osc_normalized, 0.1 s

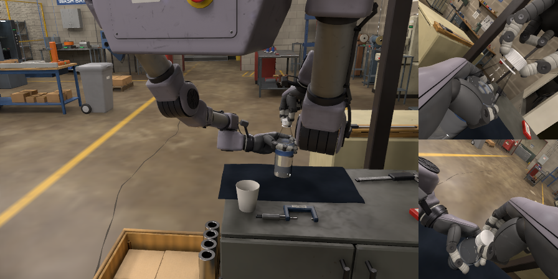R 537 -55 202, -3 8 -100, 85 52 2, 25, tips 15 27 124, 22 67 125, 5 66 125, -12 43 56, -28 40 51. L 526 -82 116, -22 -96 -15, -97 22 -1, 23, tips 16 -27 121, 22 -68 124, 5 -62 124, -13 -70 121, -35 -81 109. Base. Camera -510 -259 515, 85 40 -34, 42 -91 -3

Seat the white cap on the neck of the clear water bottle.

[0.000, 0.000, 0.000, 0.000, 0.000, 0.000, 0.48, 0.000, 0.000, 0.000, 0.000, 0.013, -0.001, 0.000, 0.007, -0.007, 0.000, 0.000, 0.000, 0.000, 0.000, 0.000, 0.000, 0.000, 0.000, 0.000, 0.000, 0.000, 0.83, 0.000, 0.000, 0.000, 0.000, 0.000, 0.000, 0.000, 0.000, 0.000, 0.000, 0.000, 0.000, 0.000, 0.000, 0.000, 0.000, 0.000, 0.000]
